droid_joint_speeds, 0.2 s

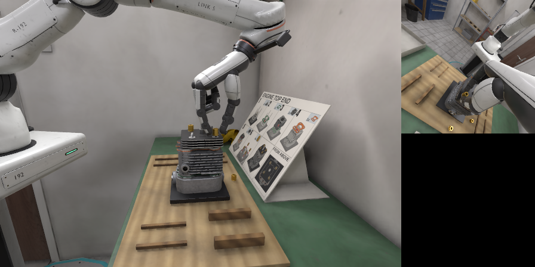R joints -15 50 54 -61 146 116, 625 122 1007, 0 1 -100, -94 -35 -1, 7, tips 23 46 177, 23 84 179, 9 64 89, -15 60 80, -31 59 73. Torso joints 548. Base. Camera 686 -410 1144, -18 94 -28, 98 18 -1

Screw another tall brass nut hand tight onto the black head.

[-0.31, -0.37, 0.62, -0.13, -0.98, -0.66, 0.91, -0.006, 0.015, 0.000, -0.001, 0.010, 0.001, 0.000, -0.001, 0.022, 0.000, -0.011, 0.032, 0.004, -0.011, 0.027, 0.000, 0.000, 0.000, 0.00]
